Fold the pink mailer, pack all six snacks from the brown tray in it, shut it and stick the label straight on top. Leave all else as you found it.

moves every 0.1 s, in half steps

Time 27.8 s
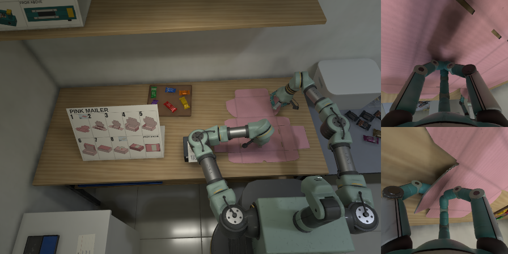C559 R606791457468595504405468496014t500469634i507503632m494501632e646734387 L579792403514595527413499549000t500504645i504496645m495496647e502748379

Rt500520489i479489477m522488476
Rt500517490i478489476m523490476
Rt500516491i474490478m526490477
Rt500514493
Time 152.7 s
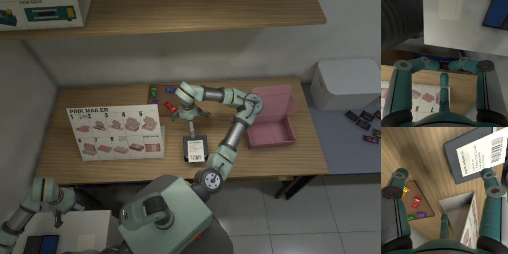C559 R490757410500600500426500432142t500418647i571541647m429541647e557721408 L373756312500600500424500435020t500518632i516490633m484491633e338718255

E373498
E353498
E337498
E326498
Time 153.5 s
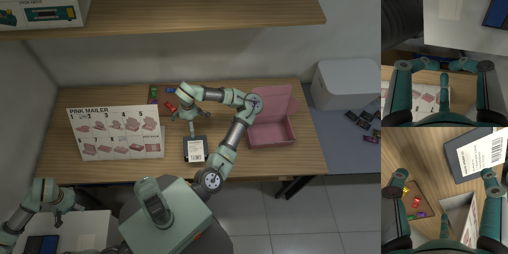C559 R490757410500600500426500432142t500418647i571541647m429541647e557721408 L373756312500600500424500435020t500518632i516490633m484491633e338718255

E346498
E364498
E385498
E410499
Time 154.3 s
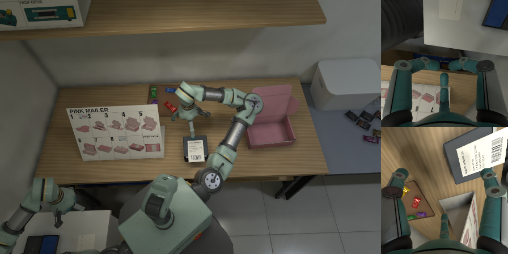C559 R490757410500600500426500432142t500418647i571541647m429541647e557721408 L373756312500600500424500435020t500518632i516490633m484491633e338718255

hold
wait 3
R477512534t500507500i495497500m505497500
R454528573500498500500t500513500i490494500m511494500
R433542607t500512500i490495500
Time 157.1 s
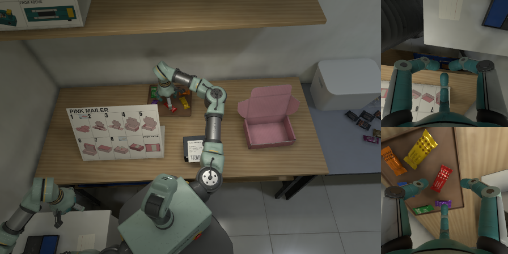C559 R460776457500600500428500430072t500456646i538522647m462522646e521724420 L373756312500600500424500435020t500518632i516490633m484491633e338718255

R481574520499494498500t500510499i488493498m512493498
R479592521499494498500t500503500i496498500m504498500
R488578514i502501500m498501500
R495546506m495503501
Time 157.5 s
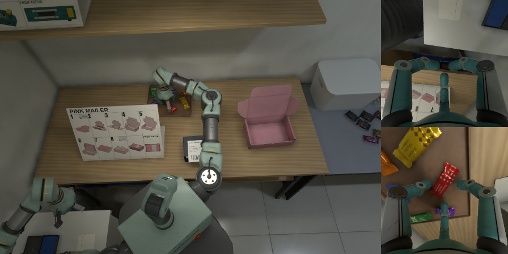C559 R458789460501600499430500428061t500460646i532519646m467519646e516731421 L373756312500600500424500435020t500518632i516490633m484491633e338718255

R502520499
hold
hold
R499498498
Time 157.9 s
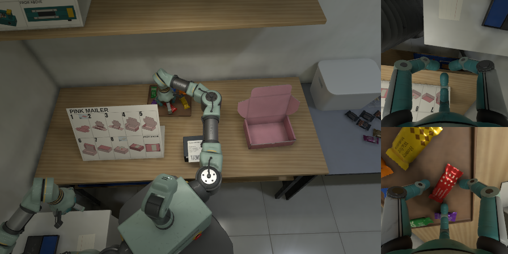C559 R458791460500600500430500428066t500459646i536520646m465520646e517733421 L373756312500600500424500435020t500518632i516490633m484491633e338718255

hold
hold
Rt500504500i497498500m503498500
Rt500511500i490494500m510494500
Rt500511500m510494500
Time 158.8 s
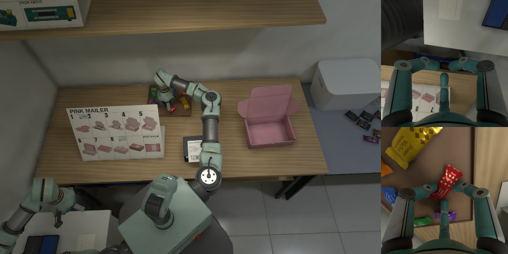C559 R457791460500600500430500428035t500476647i522514647m478513647e516733421 L373756312500600500424500435020t500518632i516490633m484491633e338718255

Rt500508499i489493499m512493499
Rt500506497i493495497m507496497
Rt500513494i484490492m515491492
Rt500519491i478486487m518488488
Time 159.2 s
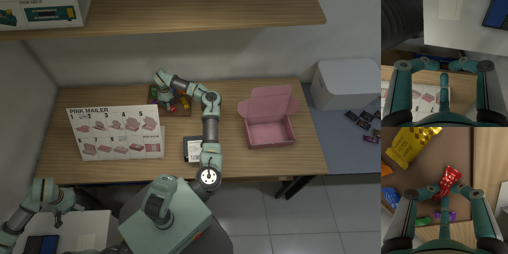C559 R457791460500600500430500428020t500482647i516511647m487509646e516733421 L373756312500600500424500435020t500518632i516490633m484491633e338718255

Rt500519492i480487488m517489489
Rt500515493m514490491
Ri488492492
hold
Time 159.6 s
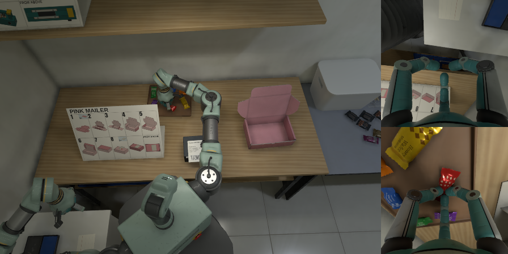C559 R457791460500600500430500428005t500488645i508505643m492506643e516733421 L373756312500600500424500435020t500518632i516490633m484491633e338718255

hold
hold
hold
hold
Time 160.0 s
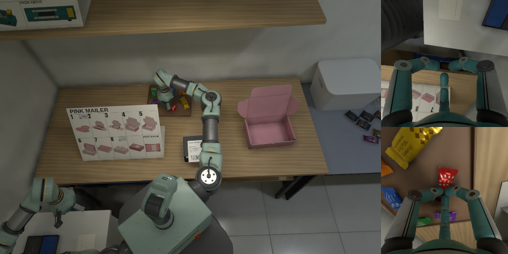C559 R457791460500600500430500428005t500489645i509504643m492507644e516733421 L373756312500600500424500435020t500518632i516490633m484491633e338718255

hold
R501496497i488494493
hold
hold
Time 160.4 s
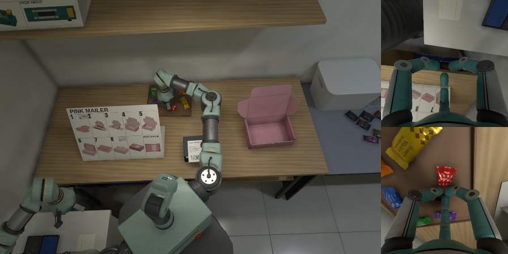C559 R457791460500600500430500428005t500489645i509503643m492507644e516733421 L373756312500600500424500435020t500518632i516490633m484491633e338718255

R501496497
hold
hold
hold
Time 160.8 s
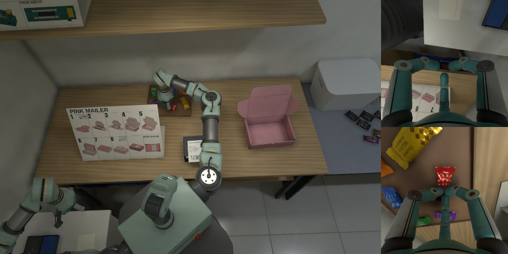C559 R457791460500600500430500428005t500489644i509503643m492507644e517733421 L373756312500600500424500435020t500518632i516490633m484491633e338718255

hold
hold
hold
hold
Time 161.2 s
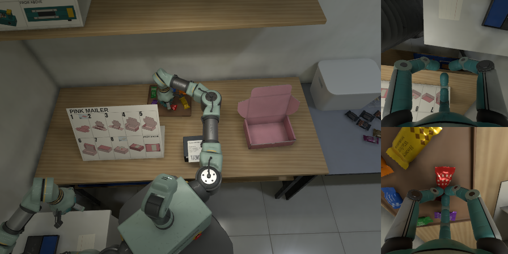C559 R457791460500600500430500428005t500489644i509503643m493507643e517732421 L373756312500600500424500435020t500518632i516490633m484491633e338718255

hold
hold
Rt500511494
hold
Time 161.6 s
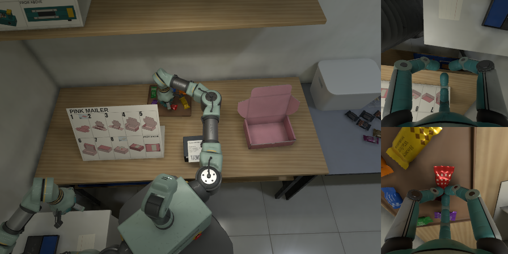C559 R457791460500600500430500428005t500489645i510503643m493507643e517732421 L373756312500600500424500435020t500518632i516490633m484491633e338718255

R503490497
R506462492i486495492
R514430485
R539402469501504502500
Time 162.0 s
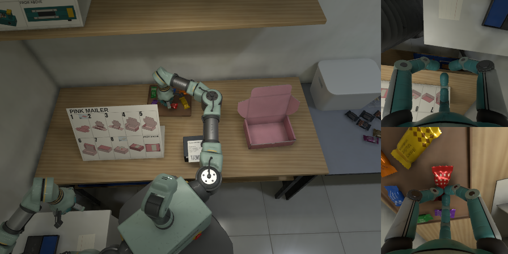C559 R458787459500600500430500428005t500489645i510502643m494507643e518730421 L373756312500600500424500435020t500518632i516490633m484491633e338718255

R569396451503508501500
R603418432503516501500
R626448419503520501500
R640472412501522502500
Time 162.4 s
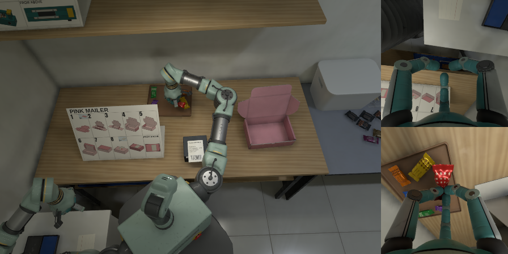C559 R472772450499600502425501434005t500489645i511502643m495507643e535724417 L373756312500600500424500435020t500518632i516490633m484491633e338718255

R644482411501524502500
R642482412500524500500
R640482410502524499500
R639482409502524499500
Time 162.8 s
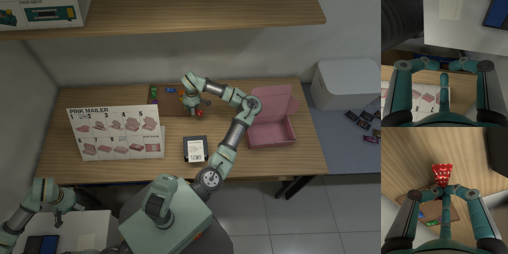C559 R496770436499600503417501444005t500490644i511502644m495508642e560727407 L373756312500600500424500435020t500518632i516490633m484491633e338718255

R641484408502524499500
R644484405501524502500i484495491
R644486403501524502500
R642486404501524502500
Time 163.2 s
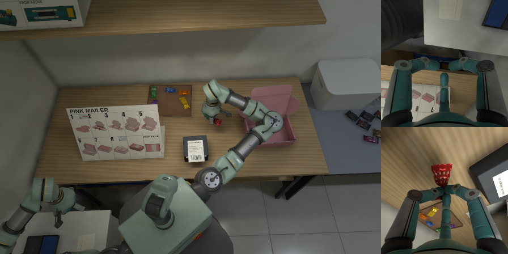C559 R520767421498600505410501456005t500490644i512502644m496508642e580734389 L373756312500600500424500435020t500518632i516490633m484491633e338718255

R642486410500524500500e594522364
R645488421502524499500e588496345
R651490434502524499500t500510495e577472331 Le500498500
R658494455502522499500
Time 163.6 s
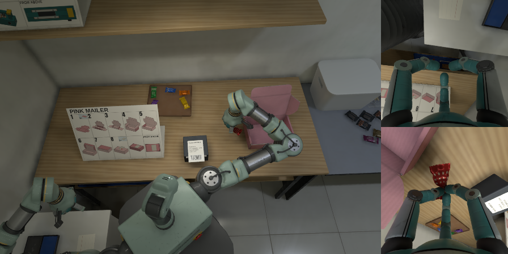C559 R544766407498600507405500469004t500491644i512502645m496507642e596736364 L373756312500600500424500435020t500518632i516490633m484491633e338718255

R661500473502522499500m508490494
R665506484502524499500
R654508490504522499500
R608506491504516499500i482494490
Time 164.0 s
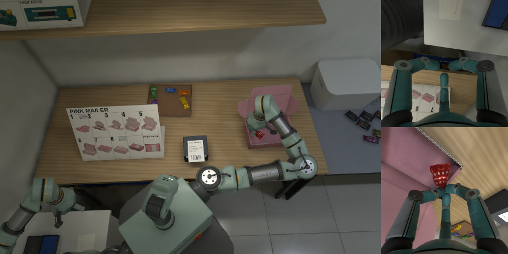C559 R571767404498600508402500482003t500492644i513502645m497506642e602733341 L373756312500600500424500435020t500518632i516490633m484491633e338718255

R557502495m508491494
Rt500510495
hold
R499498498499500498500i481495489
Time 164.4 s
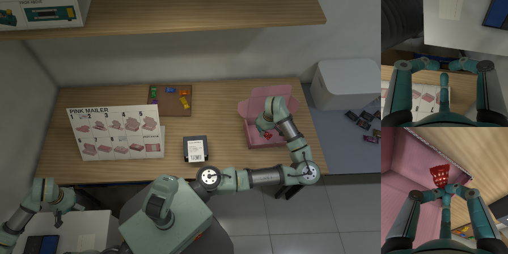C559 R578767404499600509401500485003t500492644i514502646m498507641e602732337 L373756312500600500424500435020t500518632i516490633m484491633e338718255

hold
Rt500510495i480495489m508490494
hold
hold
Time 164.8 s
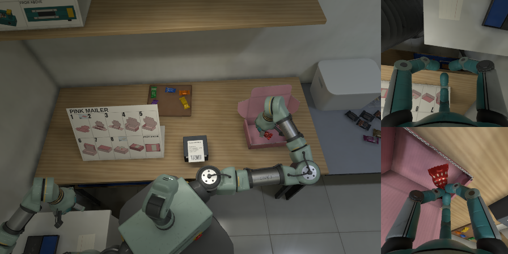C559 R578767404499600509401501485003t500492644i514502646m498506642e602732337 L373756312500600500424500435020t500518632i516490633m484491633e338718255

hold
Rt500510495
Ri480492488
Rm507491494
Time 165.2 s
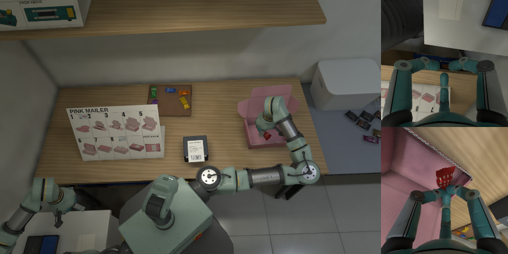C559 R578767404499600509401501485000t500494643i512505646m500506642e602732337 L373756312500600500424500435020t500518632i516490633m484491633e338718255

R500522506
R500562521500502500500e499544517 Le499500498
R501592531500504500500t500509495m507491493e498560520
R500602534m508491493e496564520
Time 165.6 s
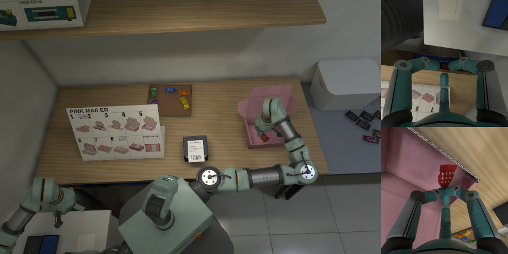C559 R578776407499600508401501486000t500494644i509506645m499505642e602737339 L373756312500600500424500435020t500518632i516490633m484491633e338718255

R500590527e495552516
R500572519500502500500e495540512
R499546511e497528505
hold
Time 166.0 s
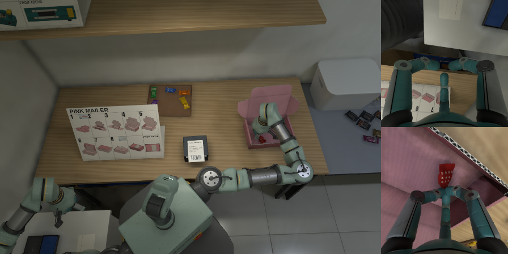C559 R578789411499600508401500487000t500494644i509505645m499505642e601745341 L373756312500600500424500435020t500518632i516490633m484491633e338718255

R500506500
hold
hold
hold
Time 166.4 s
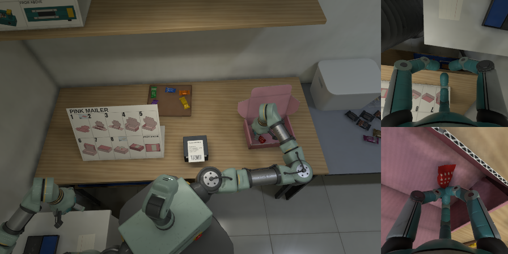C559 R578790411499600508401500488000t500494644i509504645m498505642e601745341 L373756312500600500424500435020t500518632i516490633m484491633e338718255

hold
hold
Ri484492490
hold
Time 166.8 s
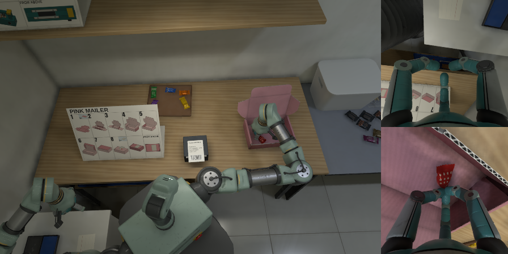C559 R578790411499600508401500488000t500494644i508503644m498505642e601745341 L373756312500600500424500435020t500518632i516490633m484491633e338718255

hold
hold
hold
R501498497t500508495i486494491m508492493
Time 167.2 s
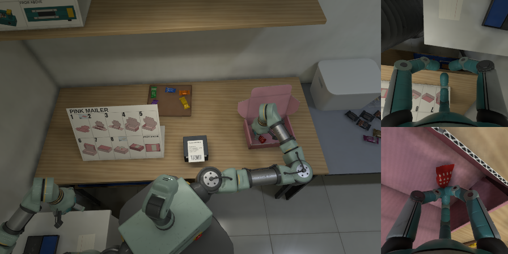C559 R578790411499600508401500488000t500494644i508503644m498504643e601745341 L373756312500600500424500435020t500518632i516490633m484491633e338718255

R501494497t500495500i498501497m496499499
R501478497t500479503i516511502m478510504
R501458497t500467503i527518503m468516505
R498432494t500469502i529517503m469517504
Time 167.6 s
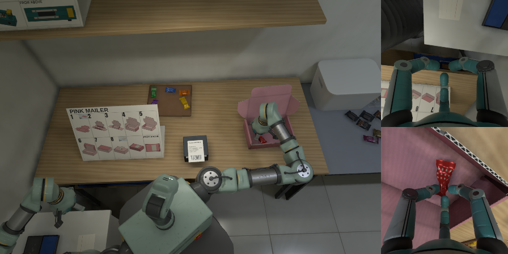C559 R578788411499600508401500487032t500474647i520512646m481512646e601744341 L373756312500600500424500435020t500518632i516490633m484491633e338718255

R496410487t500483500i517510501m483510501
R487392473t500495500i506503500m494504500e504446499
R474388462e501446496
R429414466500496500500t500501500e496466522
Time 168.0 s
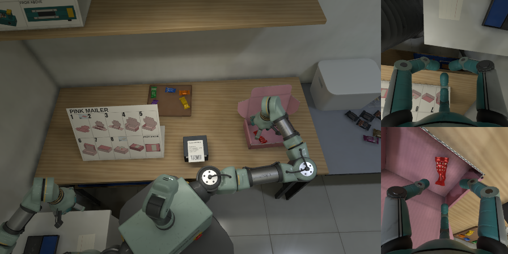C559 R576772408500600508401501488068t500458647i536521647m464521647e602735341 L373756312500600500424500435020t500518632i516490633m484491633e338718255

R385446481498492501500
R353478504496488499500
R344490523496488499500
R347496547496488499500
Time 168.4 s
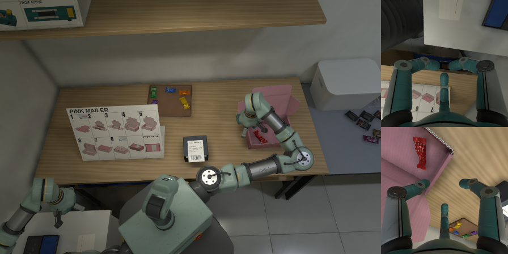C559 R555765407500600507402501482067t500459647i536521647m464521647e599733355 L373756312500600500424500435020t500518632i516490633m484491633e338718255

R353498565496488501500
R359504586496488501500
R366508600496488501500
R372512607498486501500
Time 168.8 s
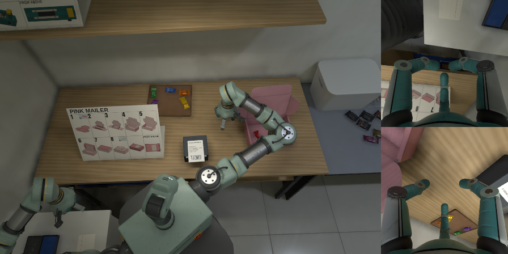C559 R531766420500600504403501476067t500459647i536521647m464521647e586731381 L373756312500600500424500435020t500518632i516490633m484491633e338718255

R374514608498486501500
R376512608498488501500e379504617
R376512608498488501500e372502607
R378508607497488499500e366496596 Le500500500
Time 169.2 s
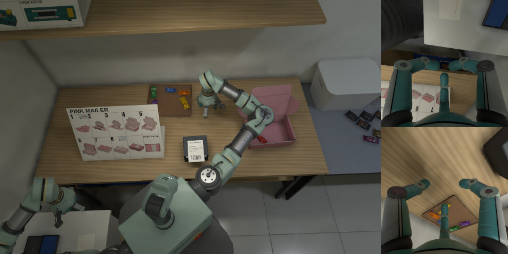C559 R510769439499600502405500468067t500459647i536521647m464521647e567732402 L373756312500600500424500435020t500518632i516490633m484491633e338718255

R380508606499488498500
R378506607499488498500
R382510604500488500500
R396526591500490500500
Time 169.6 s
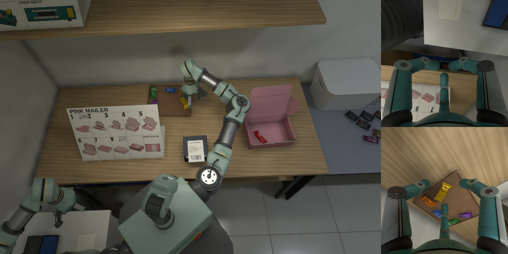C559 R490771457500600499408500462067t500459647i536521647m464521647e543731415 L373756312500600500424500435020t500518632i516490633m484491633e338718255

R421540571502492499500
R454534541
R481518519
hold
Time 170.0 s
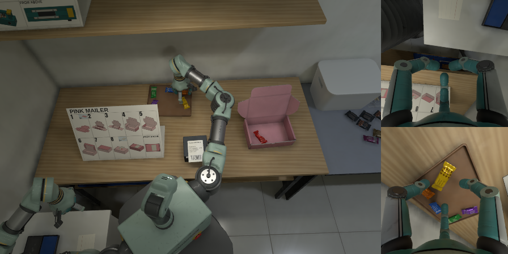C559 R479777466501600499409500459067t500459647i536521647m464521647e529732419 L373756312500600500424500435020t500518632i516490633m484491633e338718255

R502498499
hold
hold
R497534499t500501500i499500500m500499500
